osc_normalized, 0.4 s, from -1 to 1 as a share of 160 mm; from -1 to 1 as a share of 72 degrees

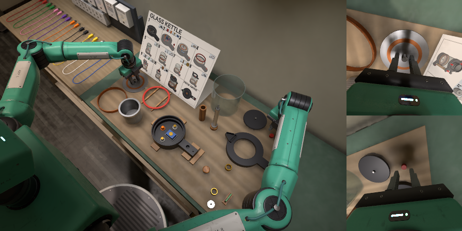R 778 -364 65, 0 1 -100, -18 -98 -1, 30. L 617 331 27, 0 0 -100, 100 -4 0, 28. Base. Camera 217 -350 916, 35 37 -86, 65 -75 -6

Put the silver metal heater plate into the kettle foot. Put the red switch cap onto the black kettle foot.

[0.012, 0.007, -0.153, 0.000, 0.000, 0.000, 0.46, 0.000, 0.000, 0.000, 0.000, 0.000, 0.000, 0.48, 0.000, 0.000, 0.000]
